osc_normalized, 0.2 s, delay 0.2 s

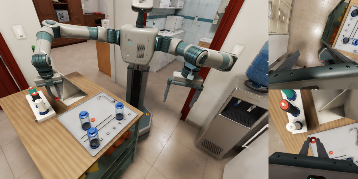R 636 -405 160, -1 1 -100, -68 74 1, 29. L 587 346 297, 0 0 -100, 0 -100 0, 128. Base. Camera 1125 201 727, -79 -15 -60, -24 97 8

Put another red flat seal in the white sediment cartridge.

[0.077, -0.204, 0.041, 0.000, 0.000, 0.000, 0.62, 0.000, -0.002, 0.000, 0.000, 0.000, 0.000, -1.00, 0.000, 0.000, 0.000]
